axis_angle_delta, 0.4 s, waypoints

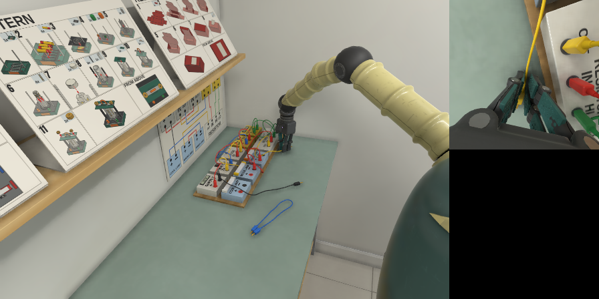R 917 -442 841, 0 4 -100, 99 -12 0, 11. Base. Camera 14 616 1647, 69 -52 -51, -63 -77 -6

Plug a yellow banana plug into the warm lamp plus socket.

position: -0.2 1.7 6.5; rotation: 0.94 -0.16 -0.28 5.1; gripper: 0.0
base: 0.0 0.0 0.0
